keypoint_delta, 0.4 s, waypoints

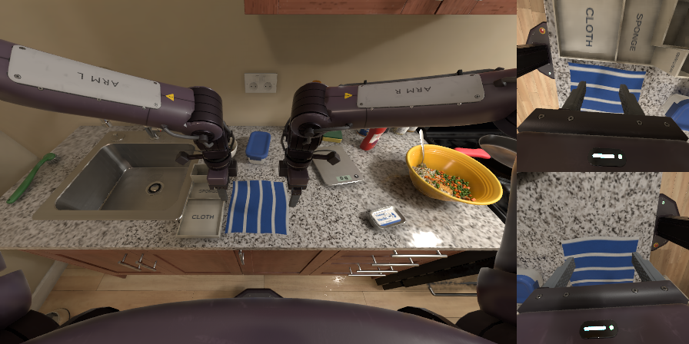R 101 449 307, 0 100 0, 0 0 -100, 98. L -103 449 307, 0 100 0, 0 0 100, 56. Base. Head 0 50. Camera 577, 0 77 64, 100 0 0

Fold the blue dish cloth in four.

R490570510498499458498501544 L515572516499499497499500506 B500500500
